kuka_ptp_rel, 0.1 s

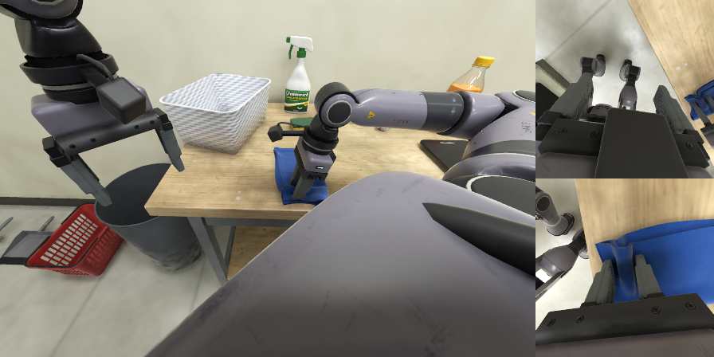R joints 79 92 -74 137 -85 82 -7, 302 -328 20, 13 16 -98, 78 -62 0, 32. L joints 114 -3 -87 72 -68 98 -102, 399 -60 162, 0 0 -100, 0 -100 0, 94. Torso joints 302. Camera 118 -56 352, 53 -50 -68, -68 -73 0

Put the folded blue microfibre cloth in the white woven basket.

R: PTP_REL {A1 -0.06, A2 0.15, A3 0.01, A4 -0.44, A5 0.07, A6 -0.07, A7 -0.59}
R: GRIP(22.0)
L: PTP_REL {A1 0.03, A2 0.00, A3 0.01, A4 0.05, A5 0.01, A6 0.00, A7 0.05}
